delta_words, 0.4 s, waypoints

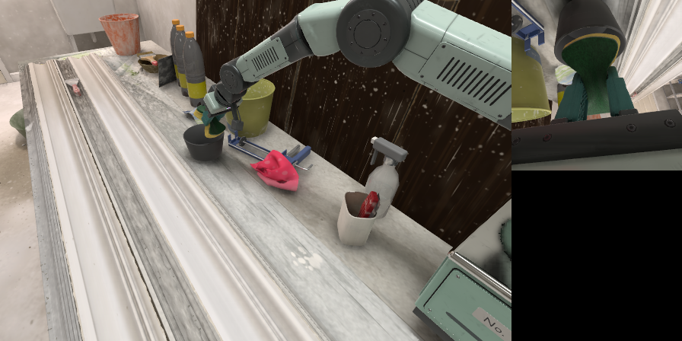R -134 414 751, -44 77 46, -76 -5 -65, 28. Camera 1288, 0 63 77, 100 0 0

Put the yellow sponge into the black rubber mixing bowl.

R left 31 down 15 away 47 tipaway 10 ccw 7 tipleft 7 close 3
